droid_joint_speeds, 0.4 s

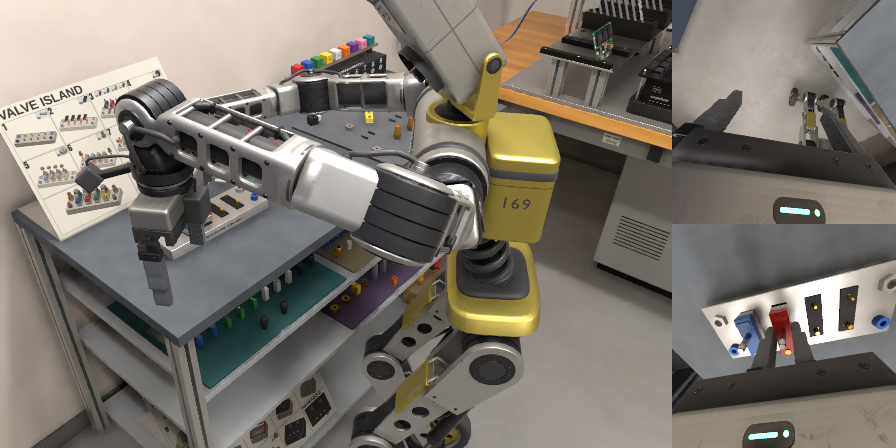R joints 80 15 -79 58 -103 91 76, 567 -100 61, 1 0 -100, -55 -83 -1, 21. L joints -14 124 28 95 124 -97 20, 385 383 317, 0 0 -100, 0 -100 0, 110. Torso joints 381. Base. Camera 103 933 805, 12 -80 -59, -99 -15 1

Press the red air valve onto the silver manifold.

[-0.04, 0.00, -0.01, -0.02, -0.02, -0.04, -0.01, 0.86, -0.01, 0.00, 0.00, 0.00, 0.00, 0.00, 0.00, 0.00, 0.000, 0.000, 0.000, 0.000]
